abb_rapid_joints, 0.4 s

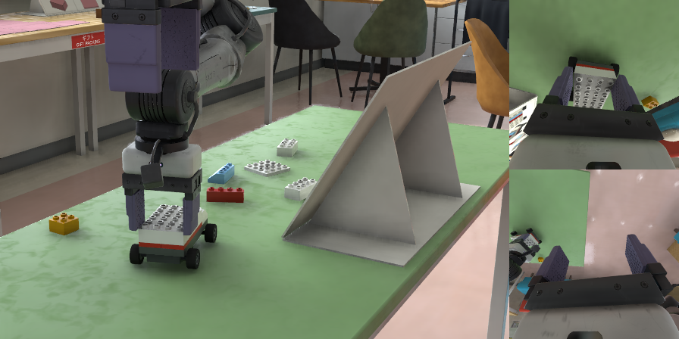R joints 27 61 -17 123 74 -114 41, 402 -382 1045, 0 0 -100, 0 -100 0, 94. L joints 43 16 -95 107 42 -87 5, 286 -19 770, 0 0 -100, -100 0 0, 64. Torso joints 393. Base. Camera 602 -986 1151, -19 94 -29, 98 20 2
T_ROB_R: MoveAbsJ [27.0,60.5,-17.4,123.0,73.5,-114.1,40.8], vmax, fine, tool0;
T_ROB_R: g_MoveTo 94.0;
T_ROB_L: MoveAbsJ [43.1,15.7,-95.1,107.0,41.5,-87.5,4.7], vmax, fine, tool0;
T_ROB_L: g_MoveTo 64.2;
Set_torso [392.8];
Set_base [0.0,0.0,0.0];

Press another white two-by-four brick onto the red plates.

T_ROB_R: MoveAbsJ [27.1,60.4,-17.5,122.9,73.5,-114.1,40.8], vmax, fine, tool0;
T_ROB_L: MoveAbsJ [44.7,17.7,-95.1,109.8,43.1,-88.1,2.2], vmax, fine, tool0;
T_ROB_L: g_MoveTo 64.6;
Set_base [0.0,-0.2,0.0];
